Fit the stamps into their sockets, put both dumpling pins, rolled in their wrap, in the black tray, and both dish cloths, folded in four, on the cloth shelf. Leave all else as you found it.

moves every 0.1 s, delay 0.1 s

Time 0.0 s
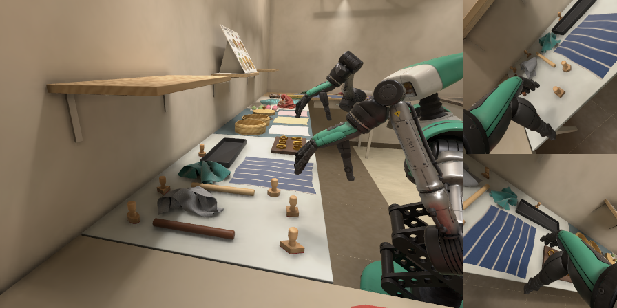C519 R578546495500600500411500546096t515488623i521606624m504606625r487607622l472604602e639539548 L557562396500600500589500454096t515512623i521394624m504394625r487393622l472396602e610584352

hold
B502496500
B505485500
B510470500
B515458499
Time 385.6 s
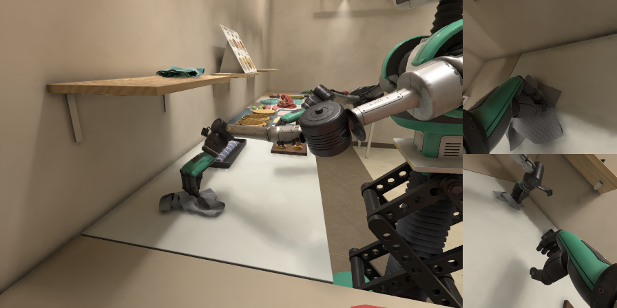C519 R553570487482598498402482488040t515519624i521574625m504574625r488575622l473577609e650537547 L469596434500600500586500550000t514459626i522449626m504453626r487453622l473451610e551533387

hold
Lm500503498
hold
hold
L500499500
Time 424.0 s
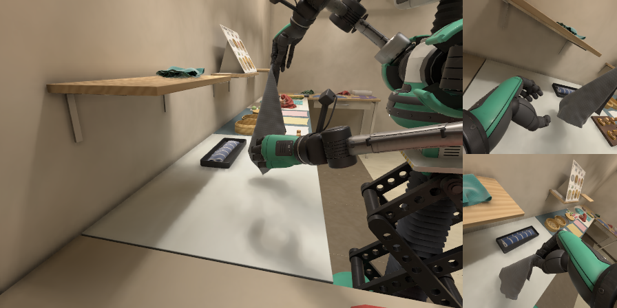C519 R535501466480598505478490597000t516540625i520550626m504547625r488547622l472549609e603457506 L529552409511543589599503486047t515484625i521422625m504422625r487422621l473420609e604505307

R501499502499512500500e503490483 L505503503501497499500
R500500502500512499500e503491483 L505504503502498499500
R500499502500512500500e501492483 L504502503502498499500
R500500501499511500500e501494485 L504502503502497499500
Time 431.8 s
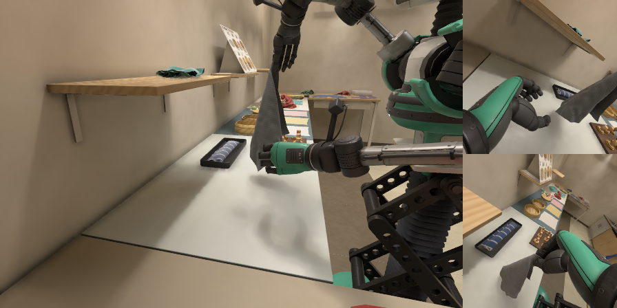C519 R535501468484598510517493598000t516540625i520551626m504547625r488547622l472549609e603453493 L533555412505537593600500495047t515484625i521422625m504422625r487422621l473420609e609513307

hold
hold
hold
hold
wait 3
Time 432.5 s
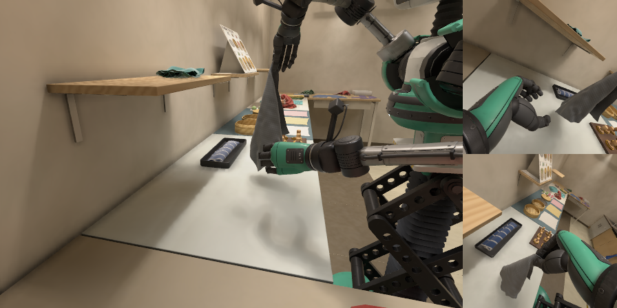C519 R535501468484598510517493598000t516540625i520551626m504547625r488547622l472549609e603453493 L533555412505537593600500495047t515484625i521422625m504422625r487422621l473420609e609513307

hold
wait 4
L499499500499501500500
L498499500498502501500
L496498501497504503500
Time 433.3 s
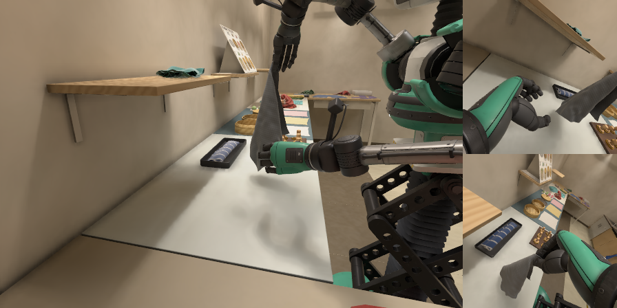C519 R535501468484598510517493598000t516540625i520551626m504547625r488547622l472549609e603453493 L532555412506538592600500494047t515484625i521422625m504422625r487422621l473420609e609512307

L495497501496507504500
L494495503496509505500
L492494504495510506500
L492493507494512506500
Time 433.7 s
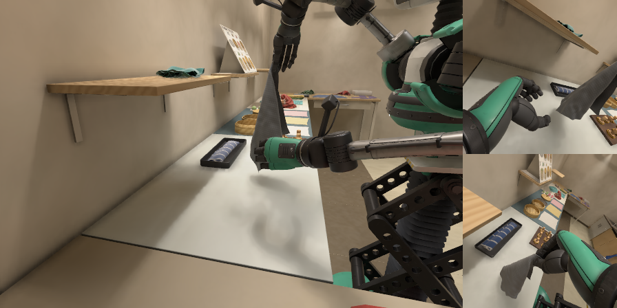C519 R535501468484598510517493598000t516540625i520551626m504547625r488547622l472549609e603453493 L530554412513544589598506483047t515484625i521422625m504422625r487422621l473420609e604509307

L492493510493514506500
L491491513493516507500
L492490516494517507500
L493489520494518506500
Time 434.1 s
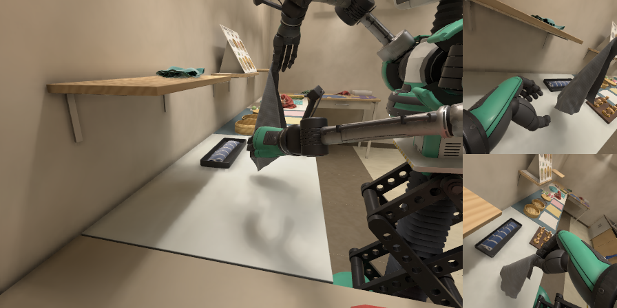C519 R535501468484598510517493598000t516540625i520551626m504547625r488547622l472549609e603453493 L527551417527555579591513460047t515484625i521422625m504422625r487422621l473420609e593505310

L493488523494519505500
Re500500500 L494487525495518505500e466502519
L495487527496518504500e469508520
L496487528497517503500e469513523
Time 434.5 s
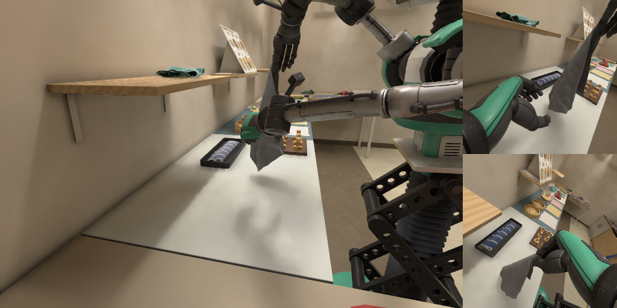C519 R535501468484598510517493598000t516540625i520551626m504547625r488547622l472549609e603453493 L525547426543563565575515436047t515484625i521422625m504422626r487422621l473420609e579504317

L495484527498515503500e472516524
L496486524499513501500e476522525
L495487521500511499500e479525526
L493488518501509498500e484529526
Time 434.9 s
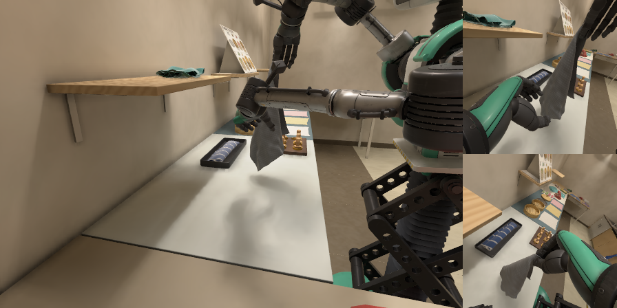C519 R535501468484598510517493598000t516540625i520551626m504547625r488547622l472549609e603453493 L523541437555566552558514420047t515484625i521422625m504422625r487422621l473420609e566511327

L492491513502507496500e488530526
L491494508502504494500e492530524
L490498503502502493500e496531523
L491503498503501492500e500532522
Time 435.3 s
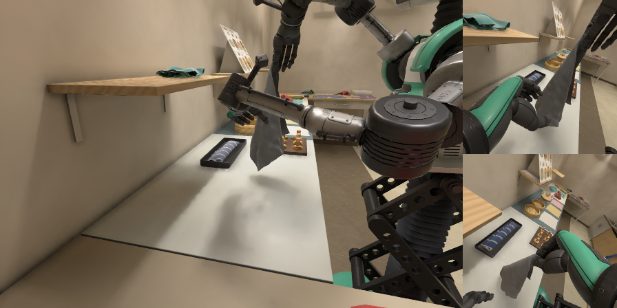C519 R535502468484598510517493598000t516540625i520551626m504547625r488547622l472549609e603453493 L520537442564560548552513415047t515484625i521422625m504422625r487422621l473420609e560524339

L491506494503500490500e504530520
L491510492503499489500e505528519
L492513490502499489500e507526517
L495515489502499490500e508524515
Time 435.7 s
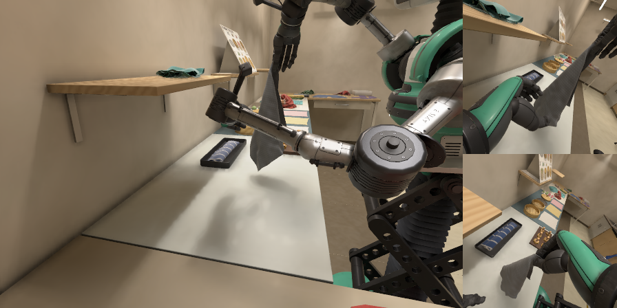C519 R535501468484598510517493598000t516540625i520551626m504547625r488547622l472549609e603453493 L516540439572548551554508416047t515484625i521422625m504422625r487422621l473420609e562537347

L496515489502498490500e509520512
L498515489501498491500e509517510
L499513490501499492500e507513509
L500511493501500494500e505510507
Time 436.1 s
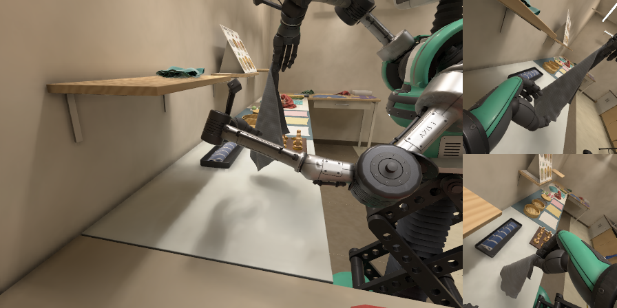C519 R535501468484598510517493598000t516540625i520551626m504547625r488547622l472549609e603453493 L515547434576536554557502418047t515484625i521422625m504422626r487422621l473420609e565546353

L500507495501500496500e503506504
Le502503502
L500501499
hold
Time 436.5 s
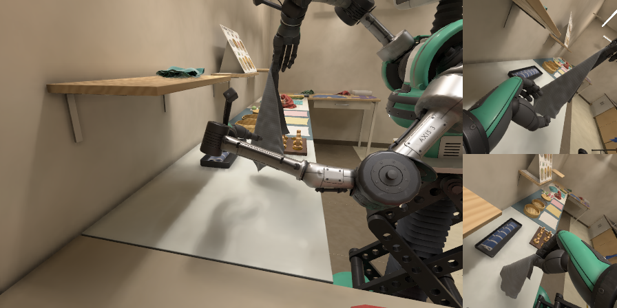C519 R535501468484598510517493598000t516540625i520551626m504547625r488547622l472549609e603453493 L514549432578531555557500418047t515484625i521422625m504422626r487422621l473420609e567550355

hold
hold
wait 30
R501499501500499500500
R501499501500498500500e505495500
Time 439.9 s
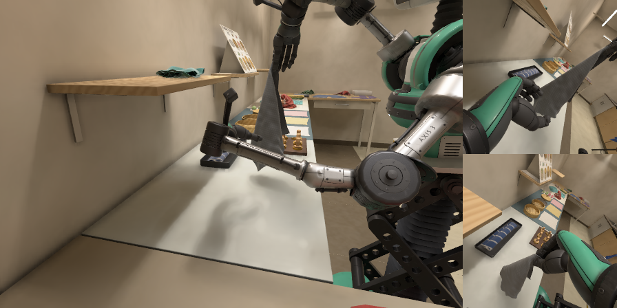C519 R535501468484598510517493598000t516540625i520551626m504547625r488547622l472549609e603453493 L515549432578531555557500418047t515484625i521422625m504422625r487422621l473420609e567550355

R501499501500495500500e507492500
R501499500500493500500e508492502
R502499501500491500500
R502499501500488500500
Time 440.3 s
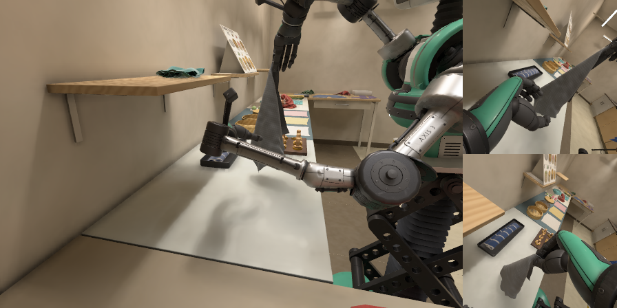C519 R535501468483598509510493599000t516540625i520550626m504547625r488547622l472549609e605450494 L514549432578531555557500418047t515484625i521422625m504422626r487422621l473420609e567549355

R502499501500487500500
R502500502500487500500
R502500502500487500500
R501499501500487500500
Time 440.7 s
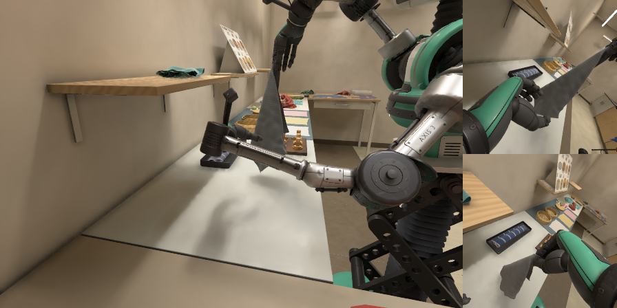C519 R536501469482598506491493599000t516540625i520550626m504547625r488547622l472549609e608449499 L514549432578531555557500418047t515484625i521422625m504422625r487422621l473420609e567549355

R501499501499487500500
R501499501499487500500
R501499501500487500500
R502499501500487500500
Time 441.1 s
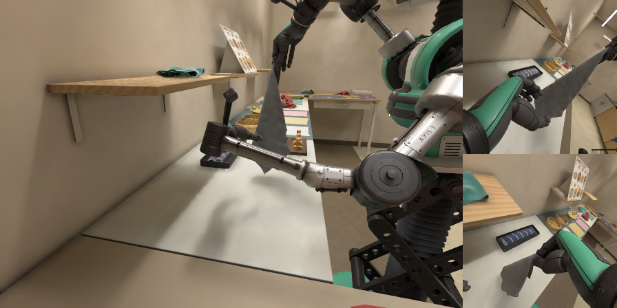C519 R536501469481598501472493596000t516540625i520550626m504547625r488547622l472549609e611448506 L515549432578531555557500418047t515484625i521422625m504422626r487422621l473420609e567549355

R502500501500487500500
R502500502500487500500
R501500502500487500500
R501500502500487500500
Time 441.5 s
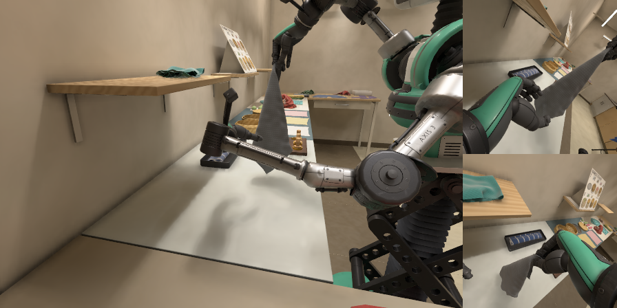C519 R537501470481598498453493588000t515540625i520550626m504547625r488547622l472549609e615449512 L515549432578531555557500418047t515484625i521422625m504422625r487422621l473420609e567549355

R501500501500487500500
R501500501500487500500
R501500501500487500500
R501499502500487500500
